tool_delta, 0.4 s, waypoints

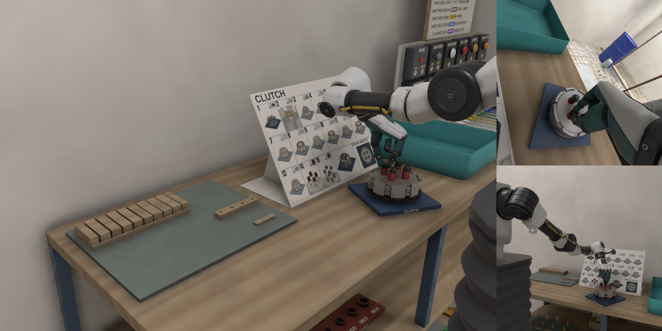R 349 413 1054, 0 100 0, 99 0 -11, 1, tips 15 35 124, 17 56 126, 6 45 63, -10 42 56, -22 42 51. Base. Camera 512, 0 37 93, 100 1 0

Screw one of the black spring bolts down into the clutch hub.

R501500498500500447508t500494500i499507499m500500501r500500500l500500500 B500500500
